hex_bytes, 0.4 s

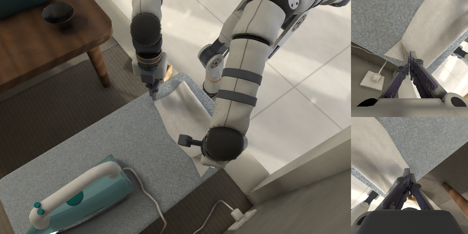R -44 627 400, 3 100 -5, -99 4 13, 0. L 115 634 212, 5 97 24, 22 -24 95, 1. Camera 879, 3 89 45, 100 -4 0

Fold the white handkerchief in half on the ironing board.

800800800800800800FFF8016B3832859805806FFF
